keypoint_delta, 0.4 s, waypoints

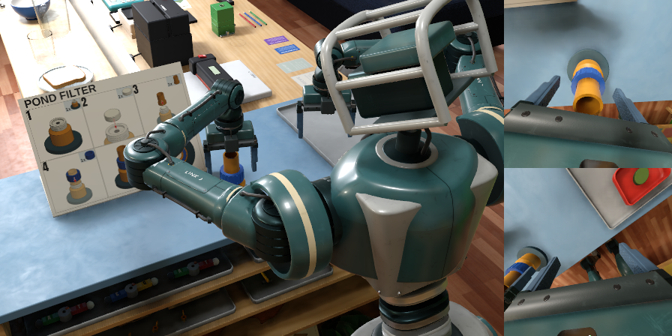R 157 834 1268, 1 100 -1, 100 -1 -1, 110. L -75 900 1216, 0 100 -1, 99 0 15, 99. Base. Camera 1002, -2 60 80, 100 3 0

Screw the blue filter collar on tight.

R500500500500501500500500500 L490411484511500503489501498 B500500500
